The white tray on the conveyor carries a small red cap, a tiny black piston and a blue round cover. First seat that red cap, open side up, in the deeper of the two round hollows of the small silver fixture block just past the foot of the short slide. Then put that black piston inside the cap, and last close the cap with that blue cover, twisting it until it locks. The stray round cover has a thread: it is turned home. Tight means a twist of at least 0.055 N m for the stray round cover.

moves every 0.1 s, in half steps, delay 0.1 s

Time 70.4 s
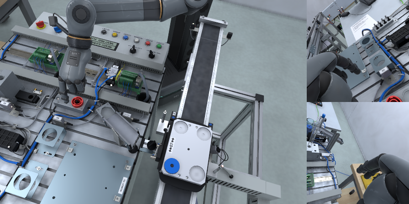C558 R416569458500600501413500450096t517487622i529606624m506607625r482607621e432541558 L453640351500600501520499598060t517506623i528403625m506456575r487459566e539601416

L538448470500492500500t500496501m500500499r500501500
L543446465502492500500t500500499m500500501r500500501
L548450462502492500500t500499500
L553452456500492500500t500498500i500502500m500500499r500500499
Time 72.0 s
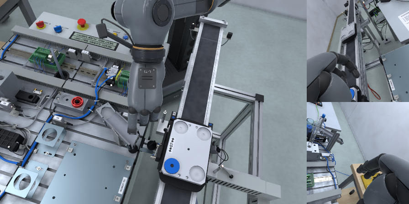C558 R417569458500600501413500450096t517487622i529606624m506607625r482607621e432540558 L503609311500600501495499600037t518490614i527419614m506456575r487460567e557583405

L555492454500492500500t500498497i500502497m500500499r500500499
L551492455498492500500t500499500i500501500
L548496460498494500500t500498499i500501500m500500499r500500498
L545498465500494500500t500497495i500502496m500500501r500500501
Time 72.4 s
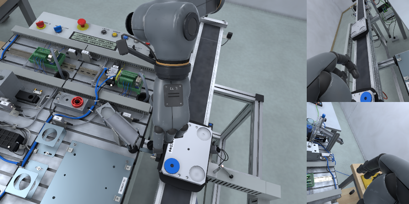C558 R417569458500600501413500450096t517487622i529606624m506607625r482607621e432540558 L516608300500600501488499599033t518488614i527420614m506456574r487460566e555578403

L540500468500494500500t500499499i500501499r500500501
L534500469498494499500t499499500i500501500m500500499r500500499
L529502475t499499497i500501498m500500501r500500501
L522502480t500499498i500502498m500500499r500500499
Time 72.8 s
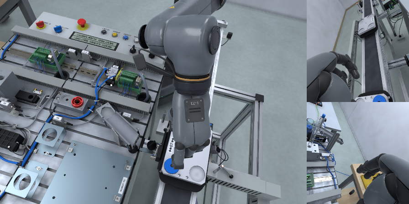C558 R417569458500600501413500450096t517487622i529606624m506607625r482607621e432540558 L523608295500600501485499599031t517486612i527422612m506456574r487460566e551574403

L515500486500498500500t500499499m500500498r500500498
L508500492t500501500i500498500m500500501r500500501
L503500497t500499499i500500499m500501500r500499500
Lt500500498i500500499m500500502r500500502
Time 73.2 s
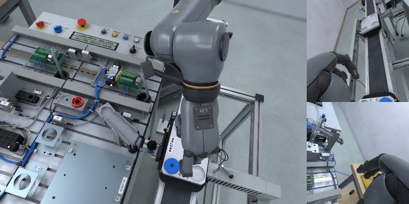C558 R416569458500600501413500450096t517487622i529606624m506607625r482607621e432540558 L526608292500600501484499599029t517485610i527423610m506456574r487460566e545570403

Lt500499500
Lt500500499
L500500500
R500508500e500510500 L500508500e504512499
R500522500e500524500 L500522500e506526499
R500538500e500538500 L500538500e504540499
